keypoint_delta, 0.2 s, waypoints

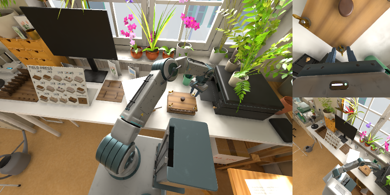R 370 683 558, 0 100 0, -60 0 80, 34. Base. Head -80 53. Camera 773, 0 80 61, 100 0 0

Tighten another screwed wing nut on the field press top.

R500503499501500501501500501 B500500500
